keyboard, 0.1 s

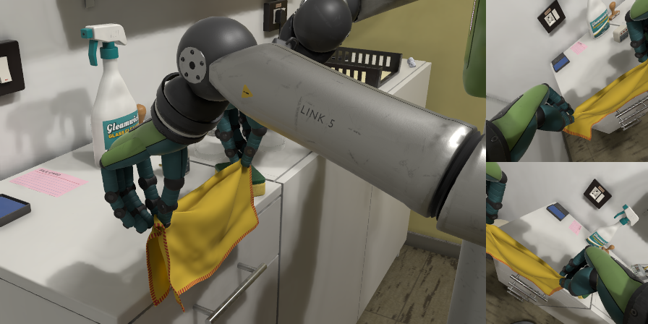R -3 299 728, -1 100 -3, -91 0 42, 0, tips 15 37 125, 22 51 126, 3 52 125, -12 47 122, -27 49 109. L -96 298 554, 3 100 3, 84 -1 -54, 0, tips 15 -39 125, 20 -53 126, 4 -51 125, -13 -47 122, -28 -49 109. Camera 424, 0 39 92, 100 -1 0

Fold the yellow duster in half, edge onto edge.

R> a2 f19 w1 L> a3 f19 w2
